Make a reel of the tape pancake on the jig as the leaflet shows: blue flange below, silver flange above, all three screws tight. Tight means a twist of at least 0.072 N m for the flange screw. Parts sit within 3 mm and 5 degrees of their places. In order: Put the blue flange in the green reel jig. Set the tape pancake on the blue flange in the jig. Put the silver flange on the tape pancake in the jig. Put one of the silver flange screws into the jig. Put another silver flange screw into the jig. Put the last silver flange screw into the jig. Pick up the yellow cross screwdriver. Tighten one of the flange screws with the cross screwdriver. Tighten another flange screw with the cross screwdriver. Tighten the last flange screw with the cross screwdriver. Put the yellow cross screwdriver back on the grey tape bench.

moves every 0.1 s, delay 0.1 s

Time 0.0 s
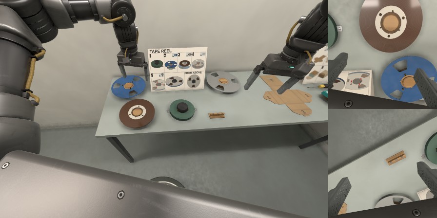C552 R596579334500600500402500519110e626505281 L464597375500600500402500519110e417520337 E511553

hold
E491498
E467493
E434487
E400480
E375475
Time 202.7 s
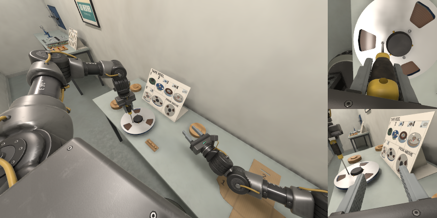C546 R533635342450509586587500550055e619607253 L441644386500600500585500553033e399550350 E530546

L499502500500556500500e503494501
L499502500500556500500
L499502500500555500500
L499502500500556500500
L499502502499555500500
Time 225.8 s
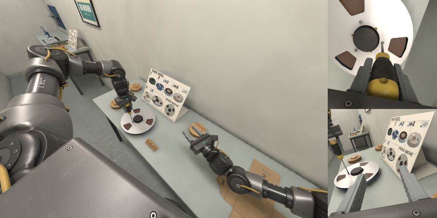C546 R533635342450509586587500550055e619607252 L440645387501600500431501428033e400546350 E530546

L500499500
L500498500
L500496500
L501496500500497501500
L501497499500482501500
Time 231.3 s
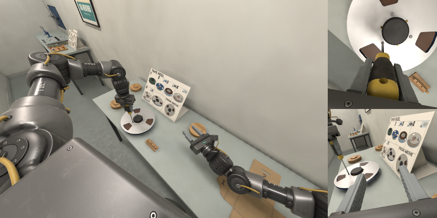C546 R533635342450509586587500550055e619607252 L441644386500600500598500481033e398551350 E530546

L500502500500521500500
L500502500500526500500
L500502500500525500500
L500502500500516500500
hold
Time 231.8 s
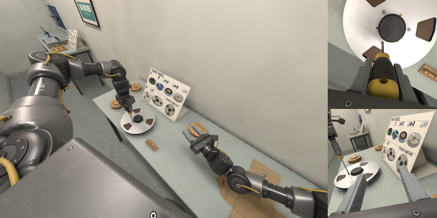C546 R533635342450509586587500550055e619607252 L441644386500600500588500453033e399551350 E530546

L499502500500503499500
hold
hold
L500502500500501500500
L500502500500500500500
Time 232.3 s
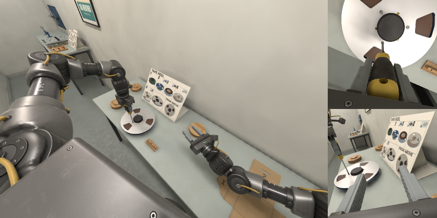C546 R533635342450509586587500550055e619607252 L441644386500600500586500449033e398551350 E530546

L500501500500499500500
L500501500500498500500
hold
L500500500500499500500
L500499500
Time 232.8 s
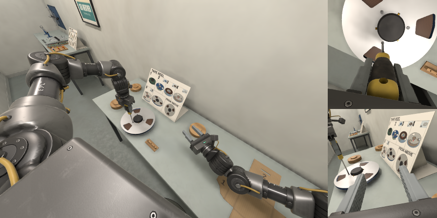C546 R533635342450509586587500550055e619607252 L441644386500600500587500451033e398551350 E530546

L500498500
L500497500
L500496500
L500496499
L500497499
L500498500
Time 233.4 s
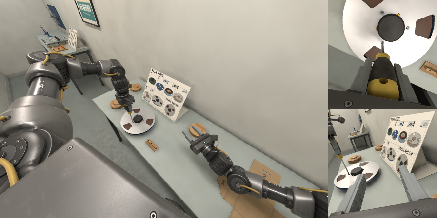C546 R533635342450509586587500550055e619607252 L441643386500600500587500451033e398550349 E530546

hold
hold
hold
L500499499500498500500e500496500
L500497499500495500500
L501495500500493500500
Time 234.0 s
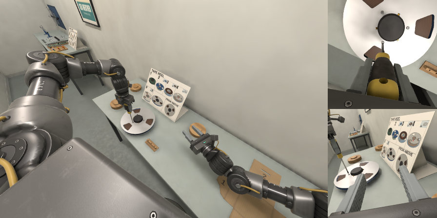C546 R533635342450509586587500550055e619607252 L441643385500600500588500452033e398550349 E530546

L500495499500491500500
L500494500500488500500
L501493501500485500500
L502493504500483500500
L502494506500482500500
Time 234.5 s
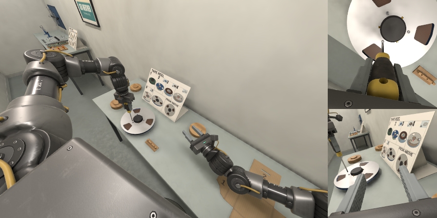C546 R533635342450509586587500550055e619607252 L441640386501600500595499470033e398549349 E530546

L503496508500482500500
L504498511500481500500
L504499513500482500500
L504499516500482500500
L506499518500481501500
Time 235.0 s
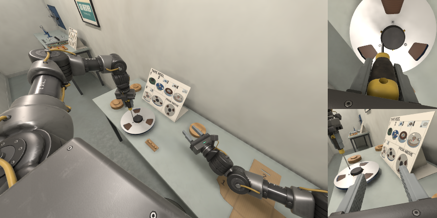C546 R533635342450509586587500550055e619607252 L442638390501600500600499502033e401549351 E530546

L507500519500481501500
L506500518500482500500
L505500516501482500500e515496506
L504500513501482500500
L503499511501482500500e513496505
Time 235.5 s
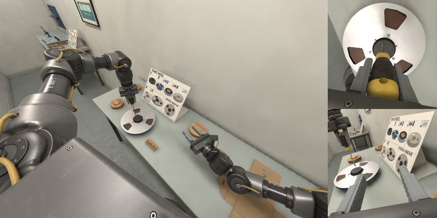C546 R533635342450509586587500550055e619607252 L445639400500600499593500536033e410549355 E530546

Re500499499 L502501509500483500500
L502502508500484500500e510502503
L500504504500486500500
L502500505500489500500
L500502502500492500500
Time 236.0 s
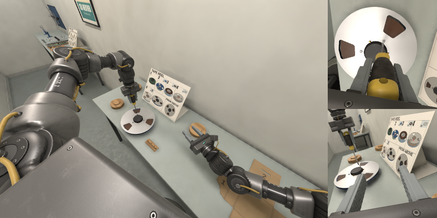C546 R533635342450509586587500550055e619608252 L446640404500600500579500561033e415550357 E530546

L501501501500495500500
L500501500500497500500
hold
hold
hold
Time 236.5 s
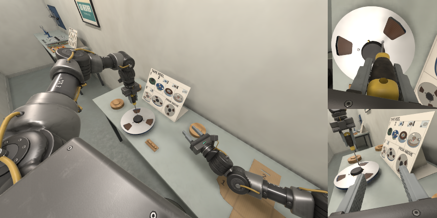C546 R533635342450509586587500550055e619608252 L446641405500600500573500568033e416551357 E530546

hold
hold
L500498499
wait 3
L500499500500481500500
L500499500500463500500e500499500
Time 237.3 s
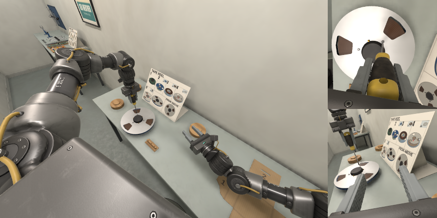C546 R533635342450509586587500550055e619608252 L446640405500600500573500568033e415550357 E530546

Re500500500 L500500501500454500500
L501500501500454500500e501498501
L500501499500454500500
L502497501500454500500e501497501
L501500501499454501500e503498501
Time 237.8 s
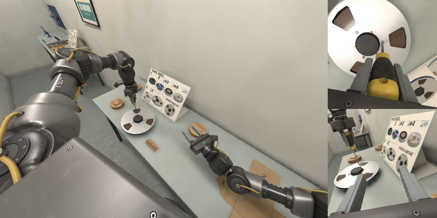C546 R533635342450509586587500550055e619608252 L447640406501600500506500600033e415551357 E530546

L500499500500454500500
L499499500500454500500e500500500
L500498500500454500500e500497501
L499500500500454500500
L498501500500456500500e499502500
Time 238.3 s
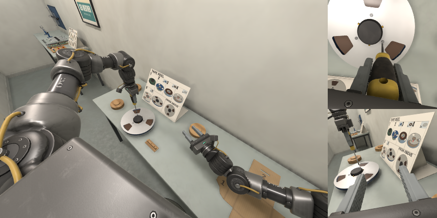C546 R533636342450509586587500550055e618608252 L447641406500600500431500572033e416552357 E530546

L500501501500472500500
L501503501
L501504499e502498500
L500503499
hold
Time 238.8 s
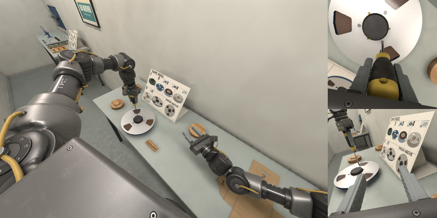C546 R533636342450509586587500550055e618608252 L446643406500600500407500538033e416552357 E530546

L500500500
hold
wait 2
L501500500
hold
L500501500
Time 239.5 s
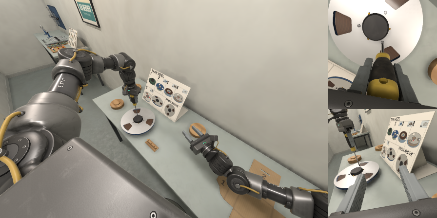C546 R533636342450509586587500550055e619608252 L447643406500600500408500538033e417551358 E530546

L500502500
L500502500
L500502500
L500502500
L500502500
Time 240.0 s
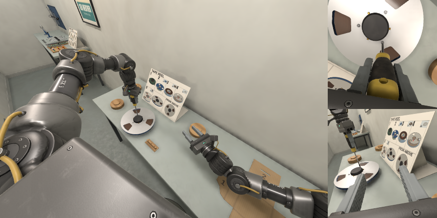C546 R533636342450509586587500550055e619608252 L447644406500600500408500538033e417552358 E530546

L501502500
L500502500
L500503500
hold
hold
L499502500500520499500
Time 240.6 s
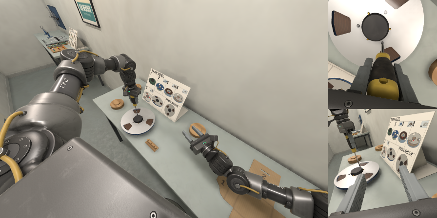C546 R533635342450509586587500550055e619608252 L447644407500600500408500538033e418552358 E530546

L500502500500541499500
L501502500500551500500
L501502500500553500500
L501502500500554500500
L501502500500554500500
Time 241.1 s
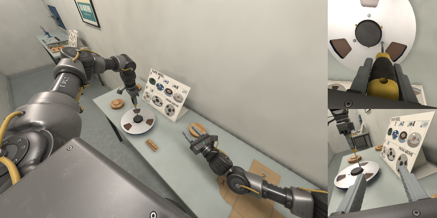C546 R533635342450509586587500550055e619608252 L447644407500600500449500586033e418550359 E530546

L500502498501553500500e497500499
L499502498501552499500
L499502499500553499500e496502499
L499502500500552500500
L499502500500552500500e498502500
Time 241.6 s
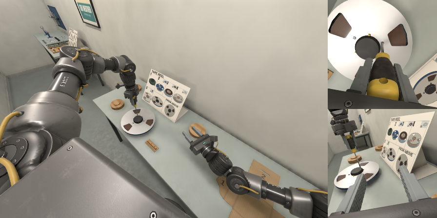C546 R533636342450509586587500550055e618608252 L447645406500600500540500592033e418550358 E530546

L499502500500553500500
L499502499501553500500e498500499
L499502499501553500500
L498502501500553499500e497503500
L499502501500552500500
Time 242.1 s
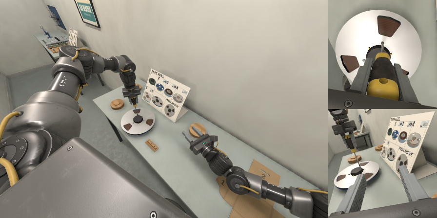C546 R533636342450509586587500550055e618608252 L446645405500600500598500522033e418549358 E530546

L499502501500552500500e498503500
L499502500501553500500
L498502501500553499500e497503499
L498502501500552499500
L500502501500552500500e499502501
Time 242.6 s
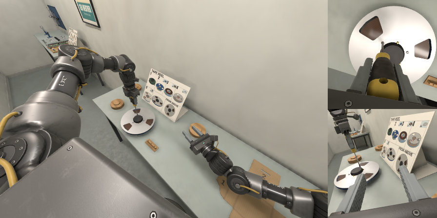C546 R533635342450509586587500550055e619608252 L446644406500600500575500434033e417548358 E530546

L500502502500553500500
L500502502500552500500e500501501
L499502502500549499500
L499502501500531499500
L500502501500513500500
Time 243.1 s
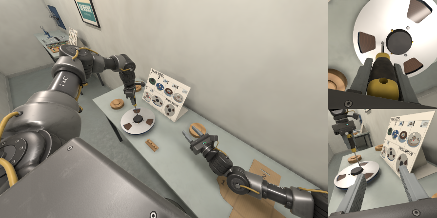C546 R533635342450509586587500550055e619608252 L446644406500600500493500400033e418548358 E530546

hold
hold
L500500500
L500498500
L500496501
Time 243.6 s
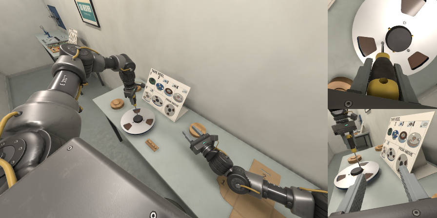C546 R533635342450509586587500550055e619608252 L446644406500600500481500402033e418548358 E530546

L500495501500496500500
L500497499501478500500
L500499497501458500500
L500500498500447500500
L500500499500445500500
